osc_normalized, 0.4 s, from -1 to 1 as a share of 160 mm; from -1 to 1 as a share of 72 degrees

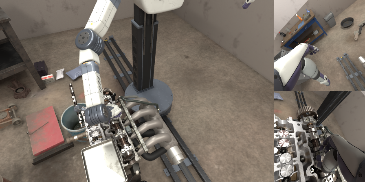R 433 -474 744, 0 0 -100, -72 70 0, 7, tips 17 31 106, 18 63 108, 6 43 74, -10 40 66, -22 39 60. L 625 -13 1258, 0 0 -100, -100 0 0, 96, tips 15 12 123, 21 -106 124, 4 -106 125, -13 -107 122, -28 -104 102. Base. Camera 920 -562 1474, -61 29 -74, 44 90 -1

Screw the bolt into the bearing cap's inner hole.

[0.000, 0.000, 0.000, 0.000, 0.000, 0.000, 1.00, 0.000, 0.032, 0.000, 0.009, -0.050, 0.002, 0.000, 0.000, 0.000, 0.000, 0.000, 0.000, 0.000, 0.000, 0.000, 0.000, 0.000, 0.000, 0.000, 0.000, 0.000, -1.00, 0.000, 0.000, 0.000, 0.000, 0.000, 0.000, 0.000, 0.000, 0.000, 0.000, 0.000, 0.000, 0.000, 0.000, 0.000, 0.000, 0.000, 0.000]
